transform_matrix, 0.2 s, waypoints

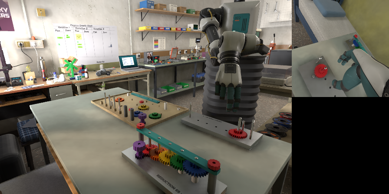R 653 -161 951, -7 3 -100, 98 -18 -7, 54, tips 15 12 124, 24 81 125, 6 81 125, -10 40 66, -21 39 59. Base. Camera 1259 -331 1160, -93 -19 -30, -20 98 -3
matrix: 0.180 0.981 -0.071 0.653 0.984 -0.178 0.028 -0.161 0.015 -0.075 -0.997 0.951; gripper: 0.054; thumb: 0.015 0.012 0.124; index: 0.024 0.081 0.125; middle: 0.006 0.081 0.125; ring: -0.010 0.040 0.066; little: -0.021 0.039 0.059
base: 0.000 0.000 0.000

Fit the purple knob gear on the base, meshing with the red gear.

matrix: 0.231 0.971 -0.064 0.646 0.973 -0.230 0.023 -0.202 0.008 -0.067 -0.998 0.951; middle: 0.006 0.082 0.125; ring: -0.010 0.041 0.065
